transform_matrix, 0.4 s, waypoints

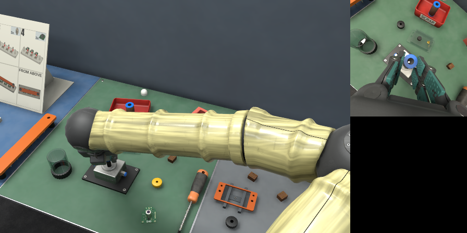R 722 -83 933, 49 11 -87, 20 -98 -1, 27. Camera 156 -339 1613, 72 9 -68, 12 -99 -1
matrix: 0.851 0.202 0.486 0.722 0.171 -0.979 0.108 -0.083 0.497 -0.008 -0.868 0.933; gripper: 0.027

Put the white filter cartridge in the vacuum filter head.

matrix: 0.850 0.202 0.486 0.722 0.171 -0.979 0.108 -0.083 0.498 -0.008 -0.867 0.923; gripper: 0.000
